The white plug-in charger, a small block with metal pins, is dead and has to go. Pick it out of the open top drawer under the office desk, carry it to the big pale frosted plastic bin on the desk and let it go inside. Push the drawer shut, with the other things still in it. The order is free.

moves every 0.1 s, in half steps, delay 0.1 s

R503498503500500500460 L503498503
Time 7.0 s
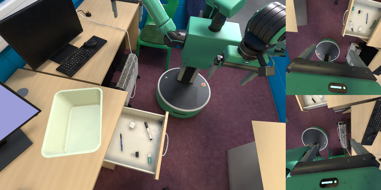C559 R486599421500600500403500524110e497587503 L579604332500600500403500524110e654590370

R503510500496496499460
R506526497489490498460
R504546493483486495479
R502562486478482494500
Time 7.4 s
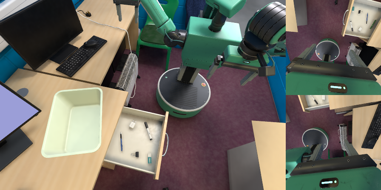C559 R487605420502600492402504517068e492594507 L579604333500600500403500524110e654590370

R500570479473478494500e442582523
R503574476471478493500e434600516
R506580473471478493500e428618505
R507590466471478493500e427634494
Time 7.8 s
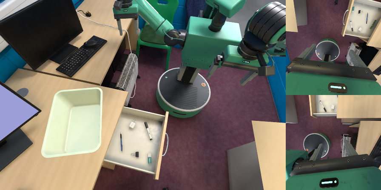C559 R487623415510596473401510499068e477616510 L579604333500600500403500524110e654590370

R508582464477484493500
R508562470484488494500
R507548477487492496500e471578482
R507544480487492496500e473580479
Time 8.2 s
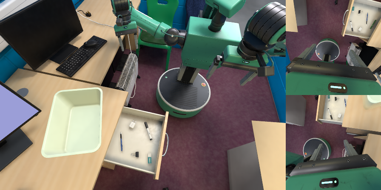C559 R488638407518590461402514487068e467638507 L579604332500600500403500524110e654590370

R506536481491494498500e479564481
R505528483496496499500e488536484
R505524486496498499500e491532486
R508522485496498499500e491532486
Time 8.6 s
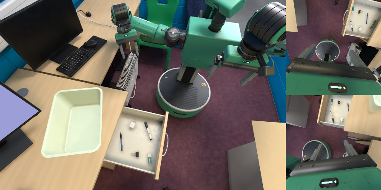C559 R489646403521588456403515483068e464649503 L579604332500600500403500524110e654590370

R506522484496498499500e492526488
R505524486496498499500e494526492
R506524487496498499500e494532489 Le496504499
R510532477496498499500e494532483 Le496504499
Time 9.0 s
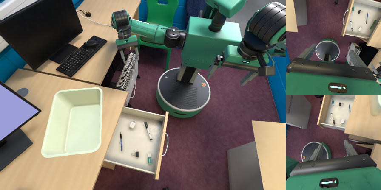C559 R490651400523586454403516481068e463655501 L579604333500600500403500524110e654590370

R516552455493500499500e494526483 Le497502500
R521568438491500498500e492516482
R522570431494502497500e490502475
R521568430499506499500e488494462
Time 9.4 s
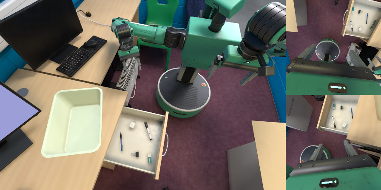C559 R493665387524583450403516480068e461658496 L579604333500600500403500524110e654591370

R523568427501510499500
R523572427506514500500
R525570428507516501500
R526570429509518502500e490494421
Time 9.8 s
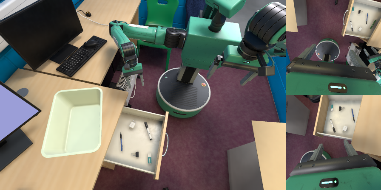C559 R498680371520585451402517490068e458657483 L579604332500600500403500524110e654591370

R526572426511520502500e494494408
R522574425513522504500e496498400
R518580427514524505500e502504397
R511584434516524506500e508508399
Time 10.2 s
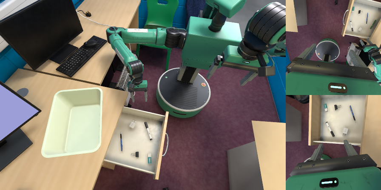C559 R502697354510590457401515507068e457656462 L579604332500600500403500524110e654590370

R504586445516524506500e511512410
R498590458517526505500
R488596468519526506500
R479600478517526508500
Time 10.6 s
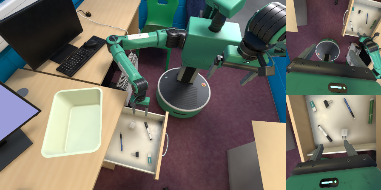C559 R501717344499595469404508527068e460660444 L579604333500600500403500524110e654590370

R470600489517524508500
R464590498516522506500
R468574503512518505500
R479548505507512504500
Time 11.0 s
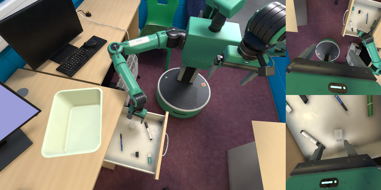C559 R494737342491598481409500542068e463666437 L579604332500600500403500524110e654590370

R490520505
hold
hold
hold
hold
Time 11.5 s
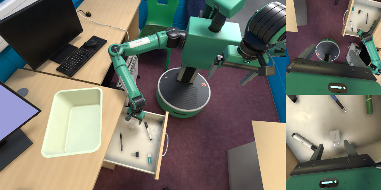C559 R493740343490598483410498544068e463667436 L579604333500600500403500524110e654590370

hold
R503496503
hold
R501496501
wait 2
R498502493507500501494
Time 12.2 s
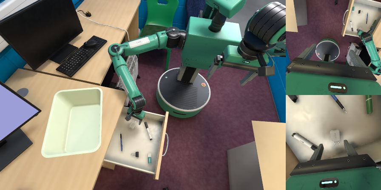C559 R493740343490598483410498544068e463666436 L579604333500600500403500524110e654590370

R495506485514502502500e515498460
R495512482516502503500e519498452
R494518483516502503500
R488526489511502502500
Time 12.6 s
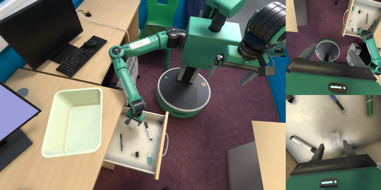C559 R492742340488599493411493545062e466666427 L579604332500600500403500524110e654590370

R488530495
R487532499
R490530499
R496516499500500500500
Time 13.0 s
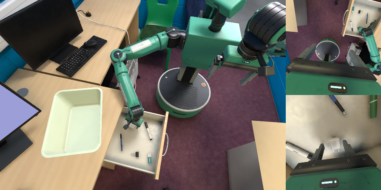C559 R489750338488599496411491545062e467669425 L579604333500600500403500524110e654590370

hold
hold
R501498501500500500460
R501498501500500500460
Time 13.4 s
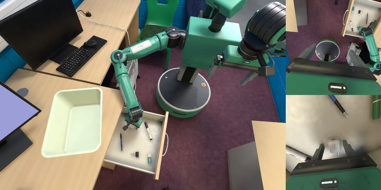C559 R488751338488599497411491545060e468670425 L579604333500600500403500524110e654590370

R501498501500500500460
R501496501499500501490
R501494501499500501490
R504482501500500500490
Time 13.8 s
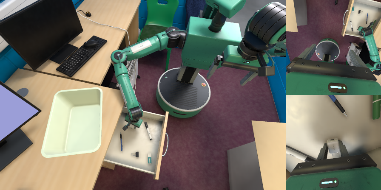C559 R488751338487599496411490545036e467670425 L579604333500600500403500524110e654590370

R510468501
R514454502
R519446503
R517450502
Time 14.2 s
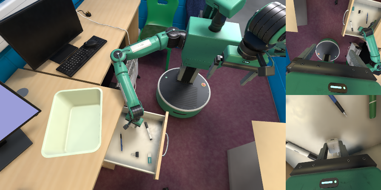C559 R490744338488599496411491545036e467667426 L579604333500600500403500524110e654590370

R514462502
R510478501
hold
hold
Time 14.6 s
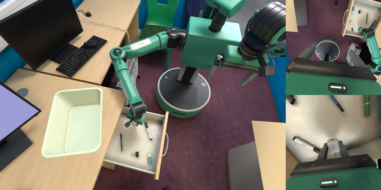C559 R493738339488599497411491545036e467665426 L579604333500600500403500524110e654590370

hold
R506472497497506500500
R512444492493512502500
R512416489490518502500
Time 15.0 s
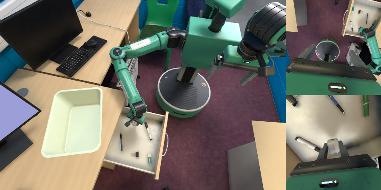C559 R494732338487599495413491549036e467663426 L579604332500600500403500524110e654590370

R508402488487524502500e497466500
R502394489486526501500e497460506
R497394492487528499500
R488396495487530499500
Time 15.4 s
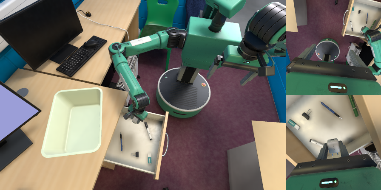C559 R494710335485598488425497566036e466655428 L579603333500600500403500524110e654590370

R484396497486530498500
R479396500487532496500
R475394501488534495500
R469396502488532495500
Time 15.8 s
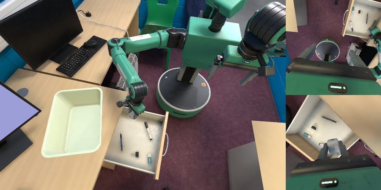C559 R489687335484597482443506582036e465649431 L579604333500600500403500524110e654590370

R463400502488532495500
R458406502490534493500e502468507
R452412502491534492500
R445416501491534492500
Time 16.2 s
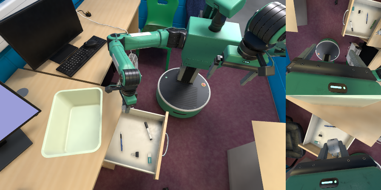C559 R479667335484596478466515593036e465642433 L579603333500600500403500524110e654590370

R439422499491534492500
R432430495493534493500
R423438492493534493500
R416448491494534492500
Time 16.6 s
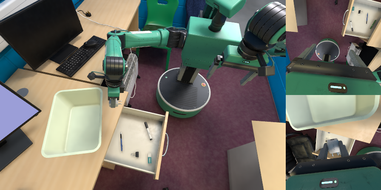C559 R464652334485596477493522597036e467637431 L579604333500600500403500524110e654590370

R411458495494536492500
R406478496495536493500
R404498496495534493500
R408526495495534493500
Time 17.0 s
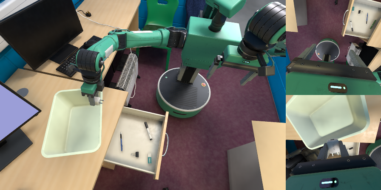C559 R443647333486596478520525595036e469634427 L579604333500600500403500524110e654590370

R418550493497532494500
R430570491497530494500
R443582492497530494500
R454590494498528496500
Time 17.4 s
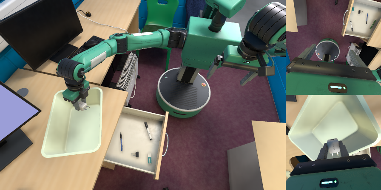C559 R427661331487597479544525586036e470639423 L579604332500600500403500524110e654590370

R464594498498524496500
R479592500500514497500
R489586501
R493572499
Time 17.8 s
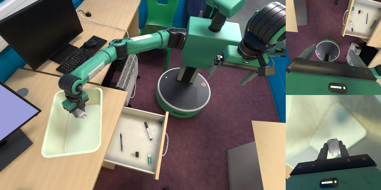C559 R421682330486597481554524581036e469648423 L579604333500600500403500524110e654590370

R493558499
R497546497
R497536497499500501520
R500520500
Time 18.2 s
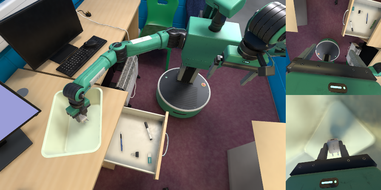C559 R419694329486597480554524581039e468653423 L579604332500600500403500524110e654590370

hold
hold
hold
hold
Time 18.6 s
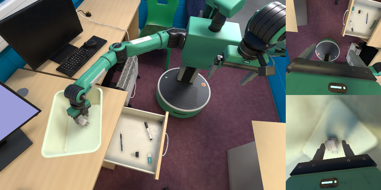C559 R419695329486597480554524581056e468653423 L579603333500600500403500524110e654590370

R504472504504498501500
R508446510507494504500
R519416515510490507500
R526400519512490508500e511448491
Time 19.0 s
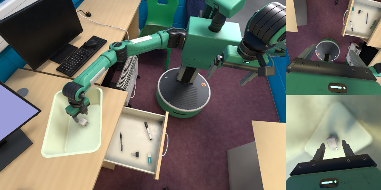C559 R420685331484598484550521584056e469649422 L579604332500600500403500524110e654590370

R535396512513490506500
R546402506515490508460
R561412498513490509460
R572422495512490508460
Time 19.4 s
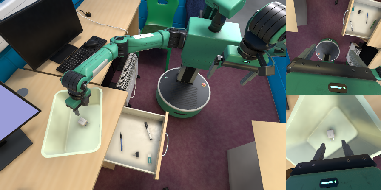C559 R430664332479598492542516589032e472638420 L579604332500600500403500524110e654590370

R579436490512490508468
R584450487512490508500
R593468481512492508500
R597480477510494507500
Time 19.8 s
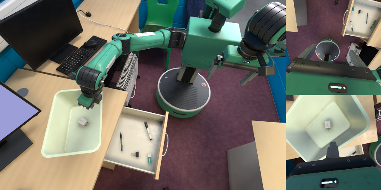C559 R448653329474596499535510593000e476632416 L579603333500600500403500524110e654590370

R599492474509492505500e528484466
R599504474509492505500e530472473
R599516477509494505500e533470473
R598524475506496505500e534474471
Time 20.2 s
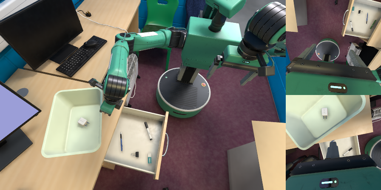C559 R470654323469595504529505595000e482626410 L579603333500600500403500524110e654590370

R598534472506496505500e536488463
R598540472504496504500
R598546472504496504500e539504457
R596546474504496504500e546494458
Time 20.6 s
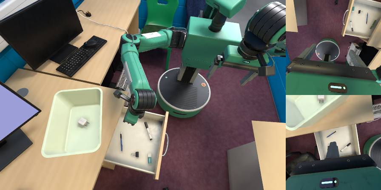C559 R491663316465593507526502596000e490625403 L579604332500600500403500524110e654590370

R595542475
R591540477502498504500
R590544479502498504500
R588546480503498503500
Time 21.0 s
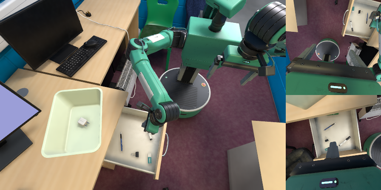C559 R511673310462592508524501597000e499626393 L579604333500600500403500524110e654590370

R585550480503498503500
R584554479
R585558480500500503500
R584560482500500503500
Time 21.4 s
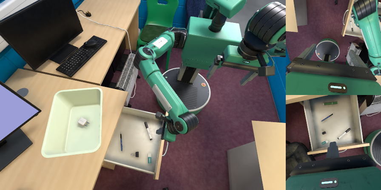C559 R529686306460591510524500597000e510632384 L579604332500600500403500524110e654590370

R580568480
R574572481
R566576490
R556580497500498500500
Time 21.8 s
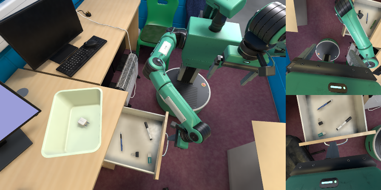C559 R546702302459591510524500597000e522640377 L579604332500600500403500524110e654590370

R534588498
R513594501
R489586506
R472568510
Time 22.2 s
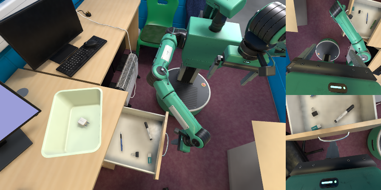C559 R549722302459591510523500597000e524651374 L579604332500600500403500524110e654590370

R467550510
R471536509
R483518506
R496504504
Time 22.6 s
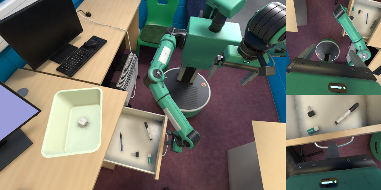C559 R543731303459591510523500597000e520655375 L579604332500600500403500524110e654590370

hold
hold
R489496503500500503500e504494498
R476496505500500506500
R465498509500500508500
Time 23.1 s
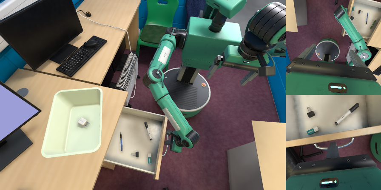C559 R541730304458590510523500597000e519654376 L579604332500600500403500524110e653591370

R453498514503500511500
R433498517504500517500
R418496523504502522500
R405496525507502525500
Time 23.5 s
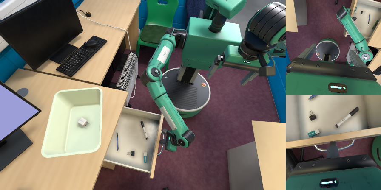C559 R530731306449585511523500597000e515653378 L579604332500600500403500524110e653591370

R401496523507500525500
R399496525506500527500
R401496526506500527500
R402496528506500527500
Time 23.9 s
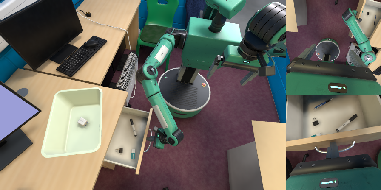C559 R509731311434573516523500597000e509652381 L579604333500600500403500524110e653591370

R402496528506500527500
R402496525506500527500
R402498522507502525500
R405498519507502525500e486524506
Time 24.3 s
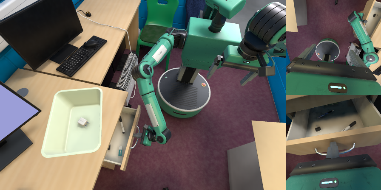C559 R487730317421558518523500597000e504653384 L579603333500600500403500524110e653591370

R407500516507500525500e482532511
R413500518504498522500e477532514
R420498520504498517500e471532520
R434498519502500513500e474528520
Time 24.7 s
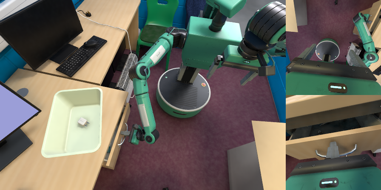C559 R467731321412543521523500597000e498658388 L579604332500600500403500524110e654590370

R448498515500500508500e485516511
R465500512502500504500
R476498508
R483498506
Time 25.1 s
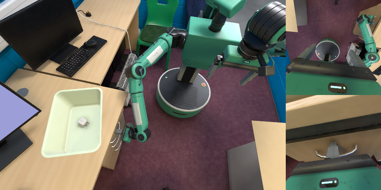C559 R457731323410538522523500597000e495660390 L579603333500600500403500524110e654590370

R487498505e493516505
R493498505e494516503
Re500506500
hold
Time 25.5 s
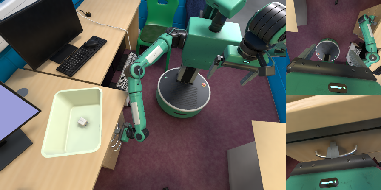C559 R455731324410538521523500597000e494661391 L579604333500600500403500524110e654591370

hold
R511492499
R531488496499500501540
R555482490499500501540
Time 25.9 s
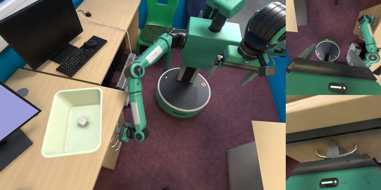C559 R456730324410538522523500597000e494660391 L579604333500600500403500524110e654590370

R567480485500500500540
R571480484500500500532
R566482487
R555484490
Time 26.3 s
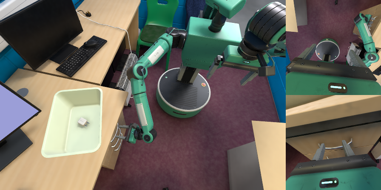C559 R470727320410538521523500597060e500658386 L579604332500600500403500524110e654590370

R539486492
R522492496
R508496500
hold
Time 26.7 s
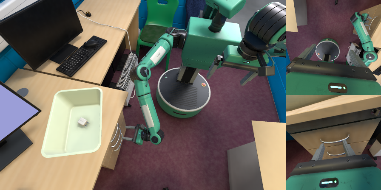C559 R477725319410538521523500597060e502658385 L579604333500600500403500524110e654590370

hold
hold
hold
hold
